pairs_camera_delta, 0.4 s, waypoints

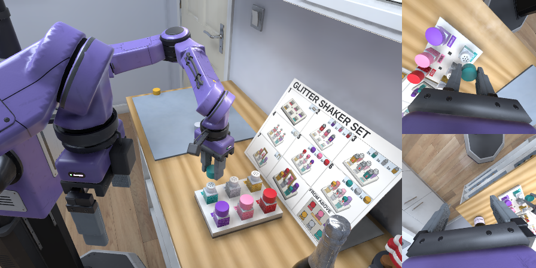R -132 104 419, -1 81 59, 9 -58 81, 94. L 31 98 783, -1 80 60, -72 -42 56, 34. Base. Camera 654, 1 -81 -59

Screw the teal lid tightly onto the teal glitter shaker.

R: position x=+0 y=-1 z=+1 | L: position x=-5 y=+20 z=-13 rotation rx=-0.4 ry=-8.2 rz=-6.6 grip=-10 | base forward=+0 left=+0 turn_left=+0.0
